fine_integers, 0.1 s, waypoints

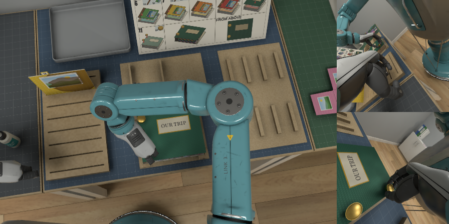R 384 -104 60, 1 0 -100, -87 -49 -1, 16, tips 15 30 124, 24 62 125, 6 61 125. L 345 227 94, 0 0 -100, -1 100 0, 23, tips 16 -20 106, 17 -73 107, 6 -44 74. Base. Camera 199 -143 979, 29 -4 -95, -14 -99 0
38392,-10363,5964,-27080,15857,-99,1607,1475,3012,12369,2416,6179,12476,589,6059,12485,34496,22696,9357,165,-31408,-11,2314,1623,-2027,10635,1653,-7303,10733,650,-4380,7389,0,0,0

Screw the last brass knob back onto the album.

38458,-10432,5960,-19540,24503,19,63,1774,5312,11567,2200,5076,12070,597,4853,11979,34566,22726,9336,150,-31479,-3,2404,1635,-1989,10678,1688,-7352,10804,652,-4390,7344,37,1,0
